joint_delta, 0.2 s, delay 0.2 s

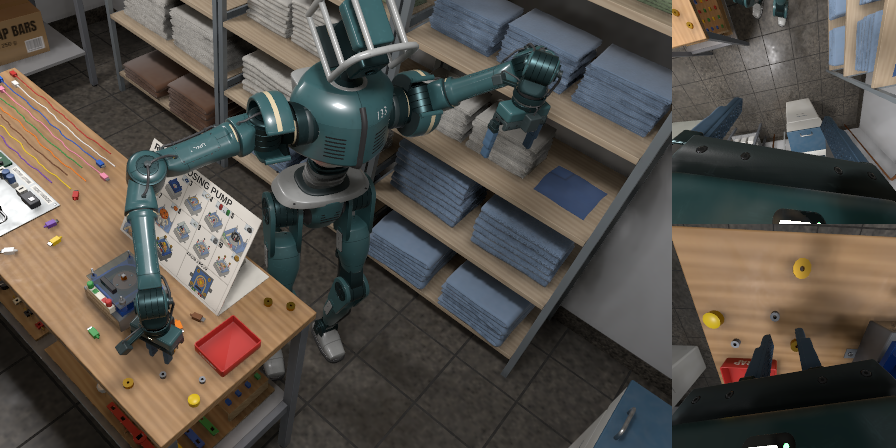R joints 86 80 -111 74 -83 66 42, 387 -589 929, -1 0 -100, -76 -65 1, 32. L joints 141 41 -102 85 128 -115 48, 398 232 1390, 0 0 -100, 0 100 0, 110. Torso joints 495. Base. Camera 1167 -655 2206, -59 36 -72, 40 91 12

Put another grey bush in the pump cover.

R464445496428533467476500 L500500500500500500500500 B500500500
